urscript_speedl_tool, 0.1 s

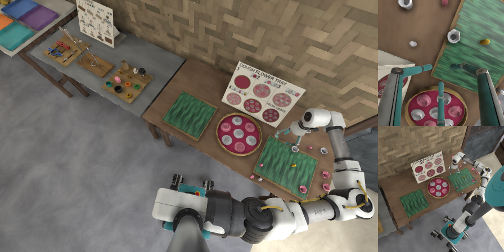R 576 984 340, 0 100 1, -62 1 -79, 55, tips 0 -34 199, 30 17 199, -30 17 200. Base. Camera 1077, -1 92 39, 100 1 0

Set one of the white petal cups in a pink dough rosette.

speedl(in_tool([0.215, -0.021, -0.004, 0.00, 0.00, 0.00]), a=5)
rq_move(174)
set_thumb([0.000, 0.000, 0.000])
set_index([0.000, 0.000, 0.000])
set_middle([0.000, 0.000, 0.000])
set_base([0.000, 0.000, 0.00])
